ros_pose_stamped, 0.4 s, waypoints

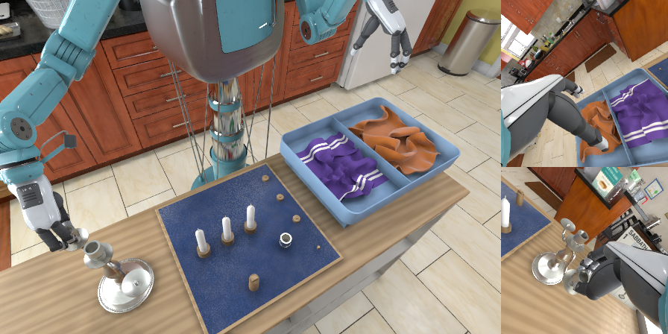R 246 -635 182, 0 0 -100, 94 -35 -1, 19, tips 14 29 124, 25 63 125, 6 63 125. L 448 126 372, 0 0 -100, -100 0 0, 96, tips 15 12 123, 21 -106 124, 4 -106 125. Base. Camera 702 -559 713, -46 46 -75, 70 72 2
right_pose: {position: {x: 0.2458, y: -0.6348, z: 0.1823}, orientation: {x: -0.821, y: -0.570, z: 0.002, w: 0.002}}
right_gripper: {position: 0.0190}
right_thumb: {thumb_x: 0.0143, thumb_y: 0.0294, thumb_z: 0.1235}
right_index: {index_x: 0.0247, index_y: 0.0634, index_z: 0.1250}
right_middle: {middle_x: 0.0064, middle_y: 0.0635, middle_z: 0.1245}
left_pose: {position: {x: 0.4483, y: 0.1261, z: 0.3718}, orientation: {x: 0.707, y: -0.707, z: 0.000, w: 0.000}}
left_gripper: {position: 0.0960}
left_thumb: {thumb_x: 0.0151, thumb_y: 0.0120, thumb_z: 0.1231}
left_index: {index_x: 0.0212, index_y: -0.1057, index_z: 0.1242}
left_middle: {middle_x: 0.0041, middle_y: -0.1062, middle_z: 0.1253}
base: {forward: 0.0000, left: 0.0000, turn_left: 0.000}

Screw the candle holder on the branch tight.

right_pose: {position: {x: 0.2466, y: -0.6340, z: 0.1843}, orientation: {x: -0.989, y: -0.146, z: 0.003, w: 0.002}}
right_gripper: {position: 0.0042}
right_thumb: {thumb_x: 0.0192, thumb_y: 0.0536, thumb_z: 0.1147}
right_index: {index_x: 0.0216, index_y: 0.0497, index_z: 0.1202}
right_middle: {middle_x: 0.0061, middle_y: 0.0511, middle_z: 0.1195}
left_pose: {position: {x: 0.4480, y: 0.1265, z: 0.3718}, orientation: {x: 0.707, y: -0.707, z: 0.000, w: 0.000}}
base: {forward: -0.0001, left: 0.0001, turn_left: 0.000}
